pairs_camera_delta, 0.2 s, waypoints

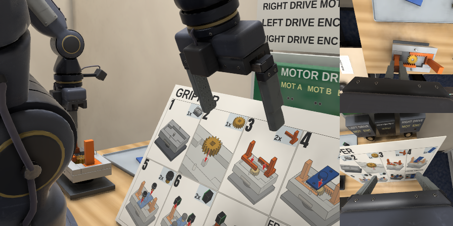R 92 -3 507, 32 83 46, 61 19 -77, 110. L -248 52 945, -1 98 22, 55 19 -81, 11. Base. Camera 379, 1 -98 -22

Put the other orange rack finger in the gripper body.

R: position x=+0 y=+0 z=+0 | L: position x=+0 y=+2 z=+0 rotation rx=+0.1 ry=+0.1 rz=-0.1 grip=-11 | base forward=+0 left=+0 turn_left=+0.0
